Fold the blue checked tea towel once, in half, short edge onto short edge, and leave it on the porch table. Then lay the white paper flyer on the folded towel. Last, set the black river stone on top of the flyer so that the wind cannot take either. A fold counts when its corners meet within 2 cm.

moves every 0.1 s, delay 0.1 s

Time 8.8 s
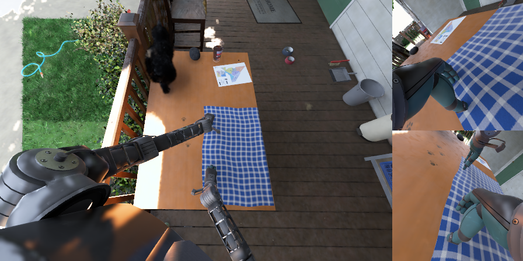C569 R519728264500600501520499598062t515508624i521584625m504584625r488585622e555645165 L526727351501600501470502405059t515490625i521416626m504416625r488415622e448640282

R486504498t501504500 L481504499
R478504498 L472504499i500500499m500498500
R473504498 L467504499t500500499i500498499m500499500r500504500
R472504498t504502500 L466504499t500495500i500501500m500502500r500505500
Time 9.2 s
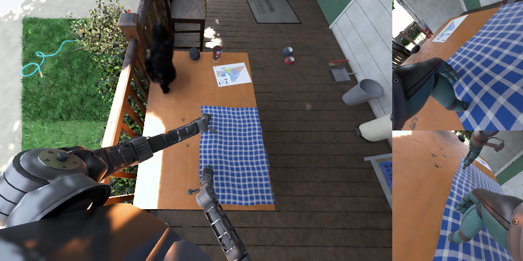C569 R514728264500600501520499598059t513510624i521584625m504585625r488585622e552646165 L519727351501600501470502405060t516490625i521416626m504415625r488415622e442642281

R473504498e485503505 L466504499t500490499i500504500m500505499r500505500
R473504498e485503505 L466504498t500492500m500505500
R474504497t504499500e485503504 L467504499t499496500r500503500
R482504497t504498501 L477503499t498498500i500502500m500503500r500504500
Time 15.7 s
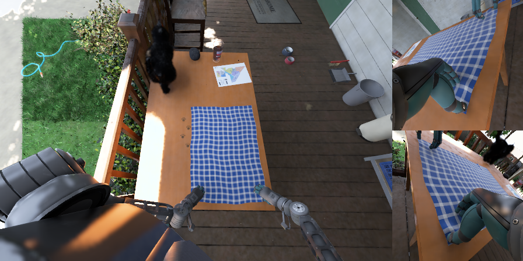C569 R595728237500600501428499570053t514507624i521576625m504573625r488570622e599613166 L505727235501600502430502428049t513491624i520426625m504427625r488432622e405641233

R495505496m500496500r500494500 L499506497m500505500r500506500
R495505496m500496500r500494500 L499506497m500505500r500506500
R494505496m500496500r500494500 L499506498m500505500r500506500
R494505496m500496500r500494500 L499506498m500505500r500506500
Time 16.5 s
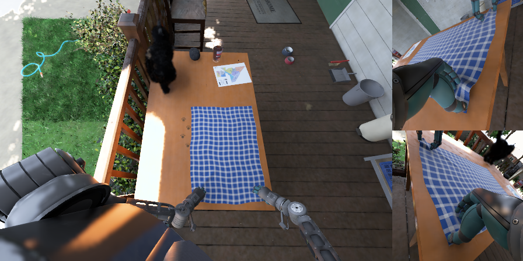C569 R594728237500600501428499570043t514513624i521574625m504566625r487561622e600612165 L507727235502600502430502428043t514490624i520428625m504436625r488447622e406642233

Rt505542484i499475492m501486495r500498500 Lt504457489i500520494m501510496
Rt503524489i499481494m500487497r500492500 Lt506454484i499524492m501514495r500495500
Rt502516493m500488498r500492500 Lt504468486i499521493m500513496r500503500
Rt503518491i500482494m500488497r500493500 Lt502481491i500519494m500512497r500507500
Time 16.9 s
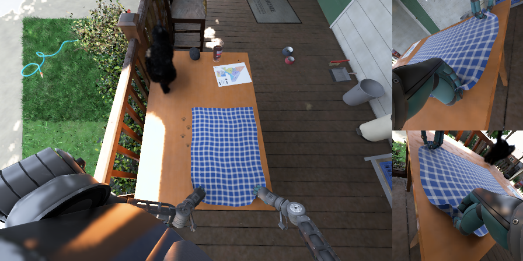C569 R592729237499600501428498569000t517545617i520559622m504558622r488563622e599613166 L507728235501600501430502428001t517457618i520440622m505443622r488437621e407642233

Rt503521489i500481493m501487496r500494500 Lt502480490i500519493m500513496r500507500
Rt503522488i500480492m501486495r500494500 Lt503478489i500521492m501514496r500506500
Rt503523488i499479492m501486495 Lt502476487i498522491m501514495r500506500
Rt503525487i500478491m501486495r500496499 Li500523491m502513495r500505500
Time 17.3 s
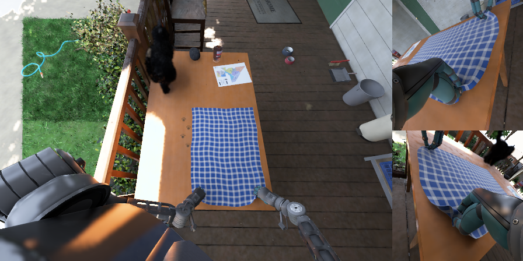C569 R592729237499600502428498569000t517544619i521557624m504554624r487554622e599613166 L507728235502600501430502428000t517456619i517441624m504449624r488446622e407642233

Rt502525486m501486494r500496500 Lt503474486i504525490m502513494r500505500
Rt501526485i495478490m500488494r500496500 Lt502473485i501525489m502513494r500504500
Rt503527484i499476489m500488494
Rm502488495r500498500 Lt501471484i500526488m502513494r500502500
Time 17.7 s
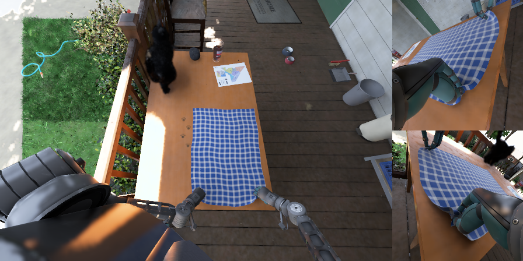C569 R592728237498600501428498569000t517545619i519557624m504549623r487550622e599613166 L507728235502600501430502428000t519457620i520443625m504452624r487451622e407642233

Rt502528484i498476489m499487494r500498500 Li499527488
Rt502529483m500487493 Lt501470484
Rt503530483i498475488m502489494 Lt501470483i499528487
R501505496i498474488 Lt502469482i499529487
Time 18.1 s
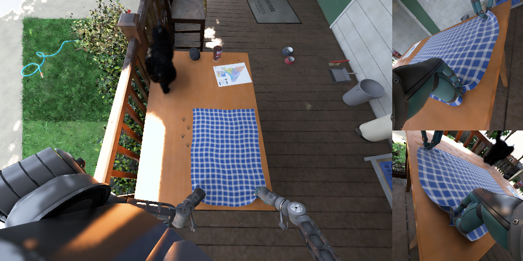C569 R592728237498600501428498569000t518544620i521556625m504546624r487547622e599613165 L507727235502600501430502428000t520457621i520443626m505462620r488453622e406642233

Lt502468481i498530486
Rt503531482i498473487m502488493
hold
R500504496t503532481i497473487 L497505498t501467480i497530485
R498495498 L500497499
R495485500i497472486e509486496 L503486502
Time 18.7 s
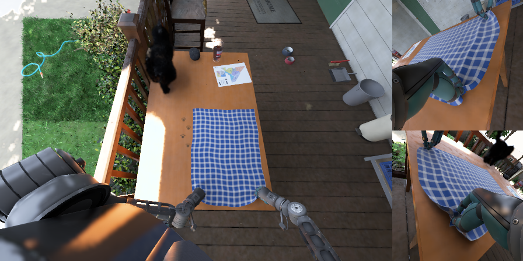C569 R592728237499600501428498570000t518545621i522556626m504545624r487547622e600612165 L507727235502600501430502428000t520457621i522443627m505463620r488453622e406642233

R494477504e511481495 L507477504
R495476506t503532480i496471486e509482495 L508476506
R496485503 L505485503
R498495500 Li496532484
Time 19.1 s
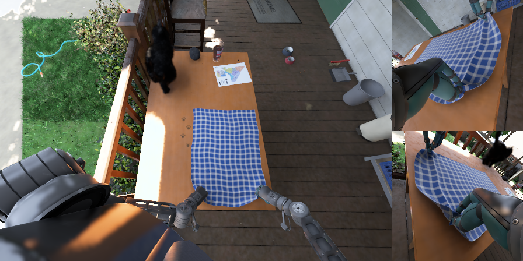C569 R590719238500600501428499569000t518545621i522556626m504544624r487547622e603606163 L510718237501600501430501428000t518454620i522442627m506464619r488453622e405642233

Ri496471485
Rt503533480
L500500500
hold
Rt503533479i496470485
hold
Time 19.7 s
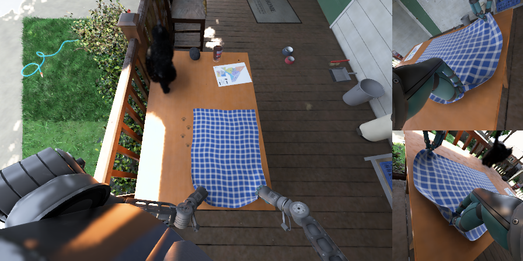C569 R590719238499600501428499569000t518545622i522556627m504544624r487547622e604605163 L510718237501600501430501428000t518454620i522442627m506464619r488453622e405641233

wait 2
R500499501500502500500 L500499501500499500500
R501491504499508500500 L501491505499493500500
R502482507499514499500 L502483508499486501500
R502477509499517498500 L503479510499483501500
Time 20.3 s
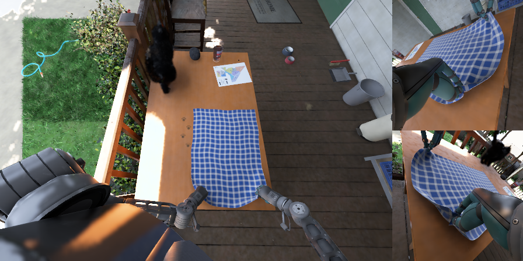C569 R590717239499600500432499573000t518545622i522556627m504544624r487547622e604604162 L510716238501600501433501426000t518454620i522442627m506464619r488453622e406641232

R501477510499517498500 L502479510499483502500
R500480511499517499500 L501480511499484502500m500501500
R501482510499516499500e511473512 L501483510499485502500e509501492
R501484508499514500500e510475514 L501486509499486501500e509504500
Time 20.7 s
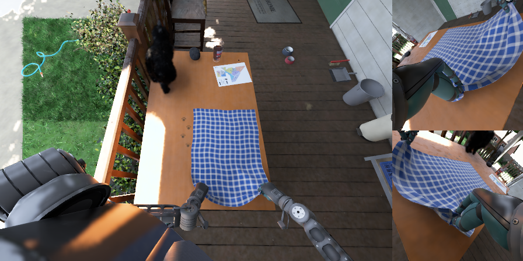C569 R591708243502600499452502587000t518545622i522556627m504544624r487547622e608595161 L510707242499600498453498412000t518454620i522442627m505464619r488453622e409640224

R501487509499512500500e506483509 L502488509499488501500e508504503
R499490507498510500500e501496499 L501490508499490501500e508502500
R499490508499510500500e497506489 L501490508500490501500e509501497
R501489510499514499500e494512484 L501488512500487501500e512503499
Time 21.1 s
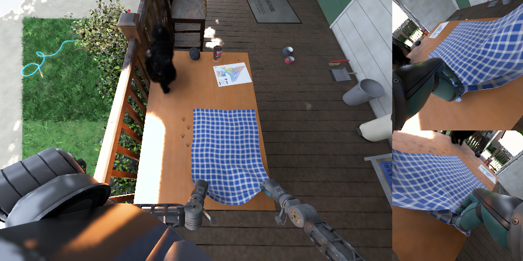C569 R591702246502600497468504595000t518545622i522556627m504544624r487547622e611588165 L510702246498600496470496405000t517454620i522442627m505464619r488453622e412641225

R503487512499517498500 L502486515499485502500e515505503
R503485515499518498500 L502485517499483502500e517504500
R503485514499517499500 L503486515499484501500
R502490509499511499500 L501491508499490501500
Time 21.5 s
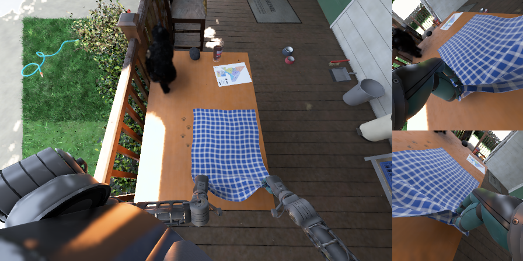C569 R591697251503600494490506599000t518545622i522556627m504544624r487547622e608592159 L511696252497600494491494401000t517453620i522442627m505464619r488453622e418643224

L500497503
hold
hold
hold
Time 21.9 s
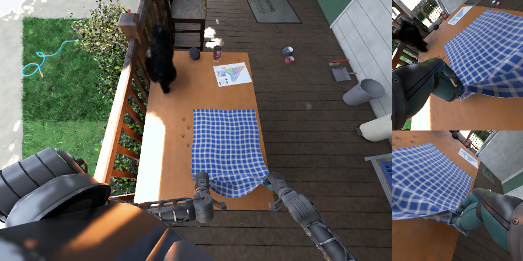C569 R592694253503600493499507600000t518545622i522556627m504544624r487547622e608594159 L511694254497600493500493400000t517453620i522442627m505464619r488453622e421643223

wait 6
B502502500
B508506500
B516512500
B525519500
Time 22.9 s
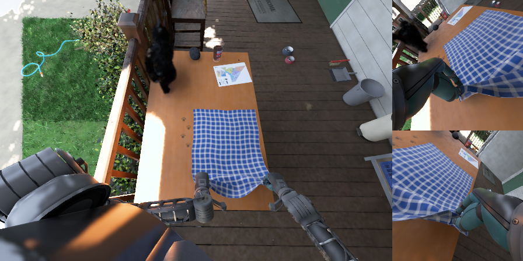C569 R592694253503600493499507600000t518545622i522556627m504544624r487547622e608594160 L511694253497600493500493400000t517453620i522442627m505464619r488453622e421643225

B533525500
B540531500
B546535500
B550538500
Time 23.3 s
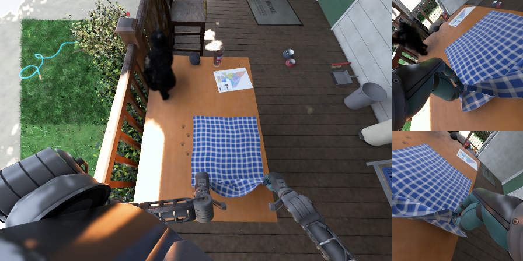C569 R592694253503600493499507600000t518545622i522556627m504544624r487547622e608594159 L511694254497600493500493400000t517453620i522442627m505464619r488453622e421643223

B553540499
B554541499
B554541500
B553540500
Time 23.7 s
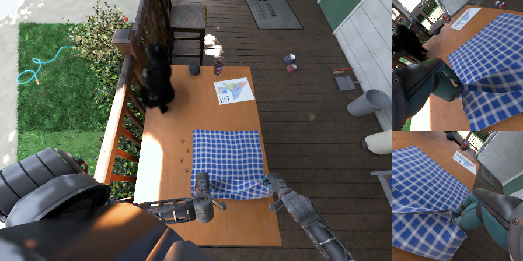C569 R592694253503600493499507600000t518545622i522556627m504544624r487547622e608594159 L511694254497600493500493400000t517453620i522442627m505464619r488453622e421643223

B550538500
B545535500
B540531500
L500500498 B534526500
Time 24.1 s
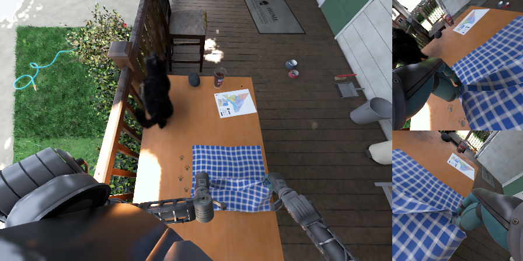C569 R592694253503600493499507600000t518545622i522556627m504544624r487547622e608594159 L511694254497600493500493400000t517453620i522442627m505464619r488453622e421643223

B526520500
B518513500
B509507500
hold
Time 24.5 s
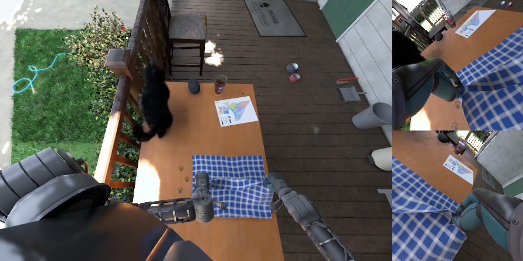C569 R592694253503600493499507600000t518545622i522556627m504544624r487547622e608594159 L511694254497600493500493400000t517453620i522442627m505464619r488453622e421643223

hold
hold
hold
hold
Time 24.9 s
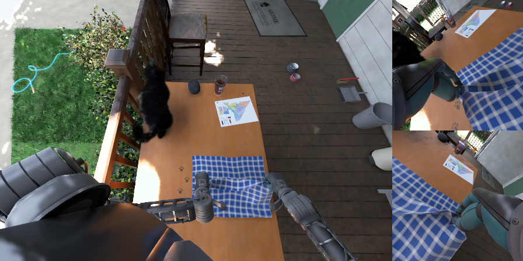C569 R592694253503600493499507600000t518545622i522556627m504544624r487547622e608594159 L511694254497600493500493400000t517453620i522442627m505464619r488453622e421643223

hold
hold
hold
hold
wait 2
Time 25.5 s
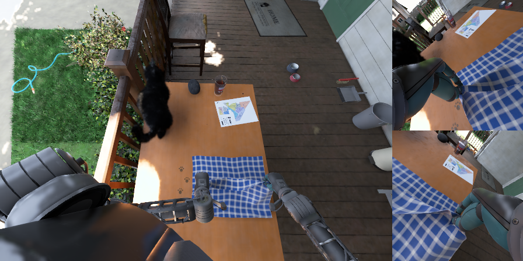C569 R592694253503600493499507600000t518545622i522556627m504544624r487547622e608594159 L511694254497600493500493400000t517453620i522442627m505464619r488453622e421643223

hold
R501504505499507499500 L500504504499493501500
R501508510499515499500 L499508509499485501500e514503501
R501509513499518499500 L500509512499482501500e516505509
R502509513499518498500 L499508513499482502500e516506513
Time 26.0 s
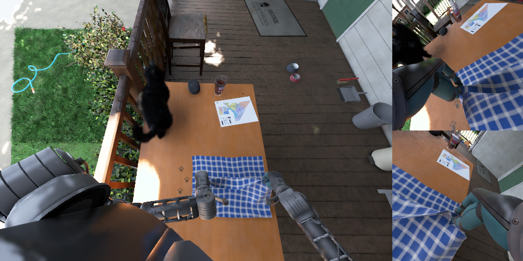C569 R592696256503600491513508599000t518545622i522556627m504544624r487547622e607597160 L511696256497600492514492401000t517453620i522442627m505464619r488453622e423643223

R502509513499518498500 L500509512498482502500e516505512
R502509513499518498500 L500510511498482501500t504471482e515505512
R502509513499517498500 L499510512499482501500e515504513
R501511514498517498500 L499510513499483502500e515504514
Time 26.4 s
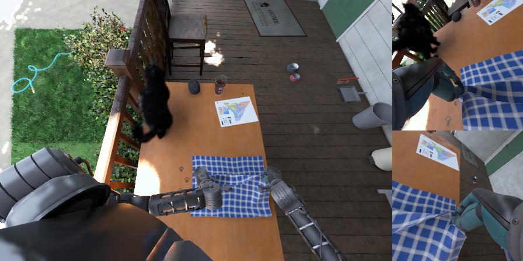C569 R593701262502599488541510591000t519545622i522556627m504544624r487547622e604606167 L511701262498599488543490410000t517453620i522442627m505464619r488453622e432646229

R502514516498518498500 L499513515499483502500e515504515
R503518518499518499500 L498517518499482501500e514503517
R504523521499517499500 L495523521498482501500e512503522
R504526522499516498500 L495526521498484501500e510503525
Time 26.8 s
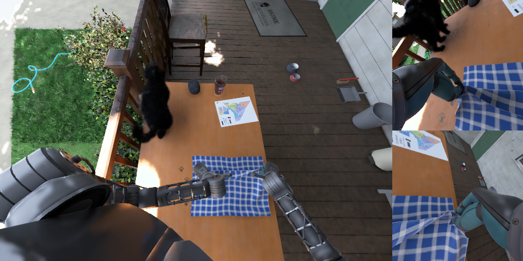C569 R594708269500599486563511577000t519545622i522556627m504543624r487547622e598615178 L510708269500599486564489424000t516453620i522442627m505464619r488453622e437647237

R502518515499510498500 L496517515499490501500e507502517
R500506505500504499500 L499506505e503501506
L501501498500499500500
hold
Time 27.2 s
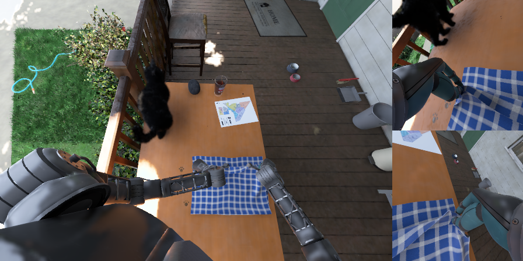C569 R595713273500599485571511570000t519545622i522556627m504543623r487547622e595619184 L509713272500599485571489431000t516453620i522442627m505464619r488453622e439648241

hold
hold
L500500500
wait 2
R503505507494500500500 L500505507494500500500e501501512
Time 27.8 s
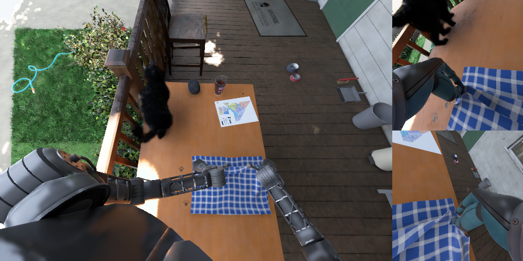C569 R595713273500599485570510570000t519545622i522556627m504543623r487547622e595619184 L509713272500599485571490431000t516453620i522442627m505464619r488453622e439648241

R505511513487500500500 L500510514487500500500e503501523
R504512518485500500500 L499512521485500500500e505501523
R503511516485500500500 L499512519485500500500
R504512512484500500500 L498513513484500500500
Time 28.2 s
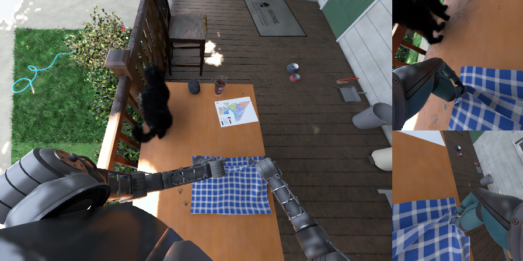C569 R596716277500596471570520568000t519545622i522556627m504543623r487547622e591620194 L509716277500596472571480433000t516453620i522442627m505464619r488453622e440648248

R504512513485500500500 L498512513484500500500
R503511514485500499500 L498511514485500500500
R503510512486500499500 L498510512486499499500
R501506507491500500500 L499506507491499499500
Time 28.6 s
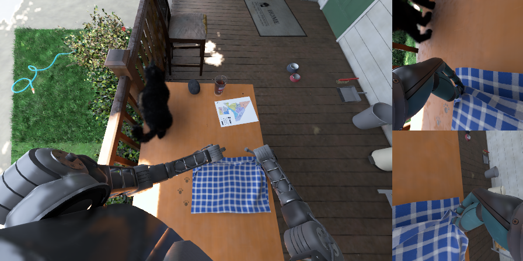C569 R597721282500587450570535562000t519545622i522556627m504543623r487547622e580621213 L508721282500587450571465439000t516453620i522442627m505464619r488453622e445648254

L499502503
hold
R502500498500500499500
hold
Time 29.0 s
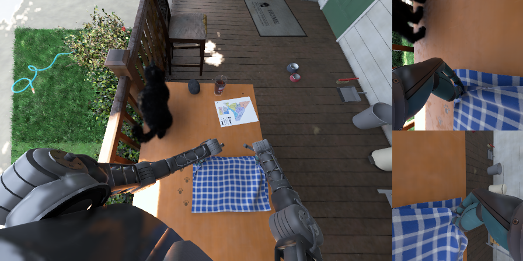C569 R598723283500582443570540559000t519545622i522557627m504543623r487547622e572620221 L508723283501582443571460442000t516453620i522442627m505464619r488453622e446647256

hold
hold
hold
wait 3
R497500500 L496500502
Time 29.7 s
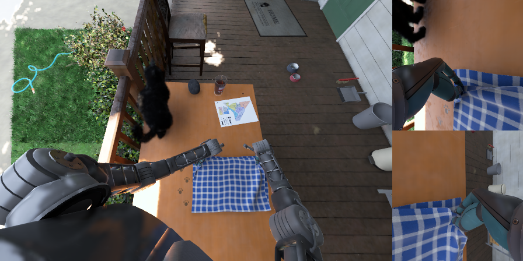C569 R598723283500583444570540559000t519545622i522557627m504543623r487547622e572621221 L508723283501583444571460442000t516453620i522442627m505464619r488453622e446647256

R495500500 L492500504
R496500500 L493500504
R499500500
R501500500
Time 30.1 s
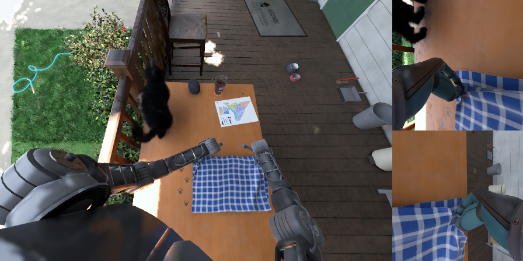C569 R596723283500583444570540559000t519545622i522557627m504543623r487547622e572621220 L506723285501583444571460442000t516452620i522442627m505464619r488453622e445648256

hold
L499500500
hold
hold
Rt502533480 Lt504472483
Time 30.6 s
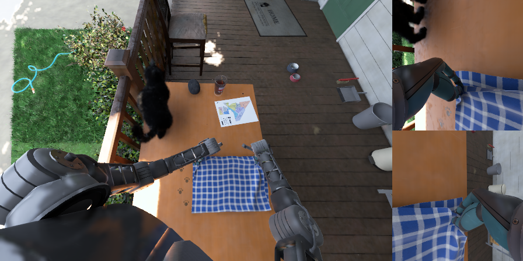C569 R596723283500583444570540559000t519545622i522557627m504543623r487547622e572621221 L506722285501583444571460442000t516452620i522442627m505464619r488453622e445648256

Rt501527484i497474487m501496496r500503500 Lt503477487i497528488m500497501r500497500
Rt498507496i498492496m500510501r500508500 Lt501496498i498510495m499484505r500492500
Rt497484502i499509498m499522502r499519501 Lt499519504i499492498m499474506r499481501
Rt496476503i499515499m499526503r500521500 Lt499527505i499484499m500467507r500480500
Rt496473503i500516498m501523501 Lt498531504i499486498m500475506r500486500
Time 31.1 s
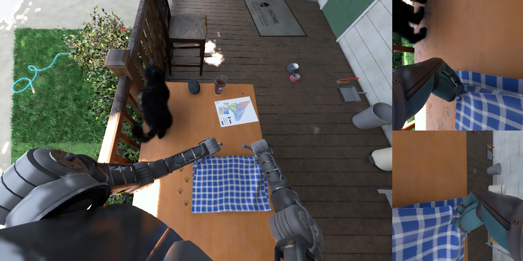C569 R596723283500583443570540559003t517540622i521560625m503556624r487559622e572621221 L506722285501583444571460442000t517458621i521439626m505450622r487441622e445648256

Rt498485502i500510500m501512501r501509499 L500500500t499517501i500491499m499486501r501490499
Rt500496500i500502500m501504500 Lt500504500i500499500r500495500
Rr500502500 Lt500498500i500501500
Rm500499500
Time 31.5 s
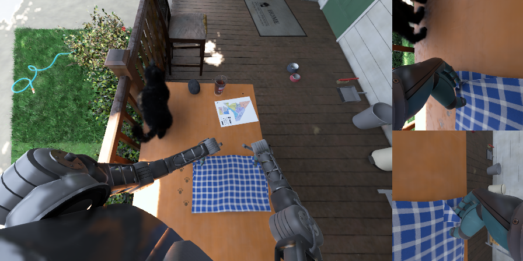C569 R596723283500583443571540559038t515520624i521573625m504573625r488572622e572621221 L505723285501583444571460442038t515481624i521427625m504429625r488428622e444648256

Rt500501500 Li500501500
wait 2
R499501500507501499500t500492500i500508500m500507500r500508500 L499500500507501501500t500507500i500493500m500493500r500493500
R498502500514502498500t500483500i500517500m500517500r500515500 L498500500514501501500t500512500i500488500m500487500r500487500
R498502497517503498500i500516500r500515500 L497501497517500501500
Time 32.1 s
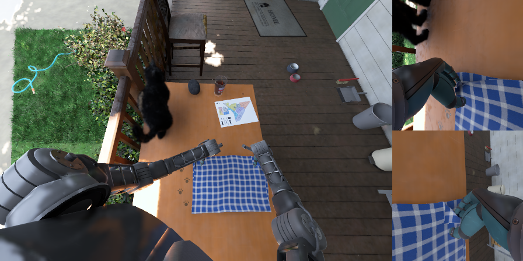C569 R596723284501586449571535561042t515518624i521576626m504575625r487576622e574621218 L505723285500586450571465439042t515481624i521425626m504425626r487424622e444648256

R497502499518503498500t500489500r500511500 L497502497518500501500
R497502501518503498500 L497501499518501501500
R497503500517503498500e511502478 L497501499517501501500
R497503500517503498500 L497501499517500501500
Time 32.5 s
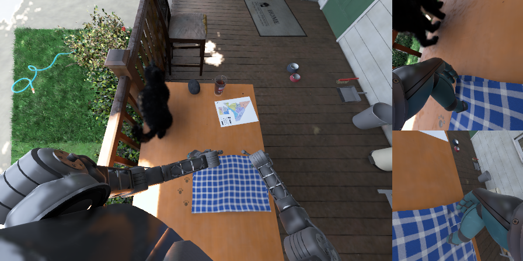C569 R595724284502596473575517564070t515504624i521589626m504589625r487590622e582623206 L504723285498596473571482432059t515490624i521416625m504416626r487415622e440648252

R497503500518503498500 L497501499517500501500
R496503500518503498500 L497501499518501502500
R496503500516502498500 L497502499516501502500
R498502500510501499500 L499501500510500500500
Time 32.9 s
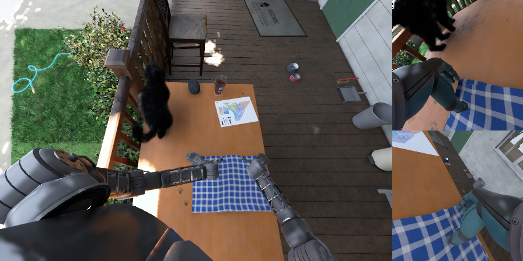C569 R594725285504600498578498562070t515504624i521589625m504589625r487590622e584625197 L503724286496600498571502430060t515490624i521416625m504415626r487415622e438648249

L500500500504500500500
hold
L500500500
hold
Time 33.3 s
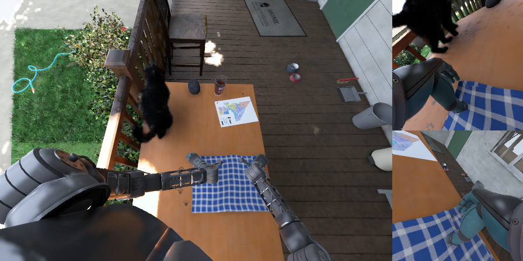C569 R593726285505600504578494562070t515504624i521589625m504589625r487590622e584627194 L502724286496600504571506430060t515490624i521416625m504415626r487415622e438648249

R500500500
L499501500
hold
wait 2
R503502502 L497501504
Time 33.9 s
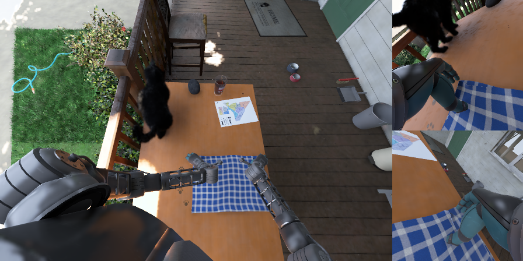C569 R593726286505600504578494562070t515504624i521589625m504589625r487590622e584627194 L502724286496600504571506430060t515490624i521416625m504415626r487415622e438648248

R507503504 L494503508e495500507
R513502508 L492502510
R517500512 L493500509
R519499513 L493500508
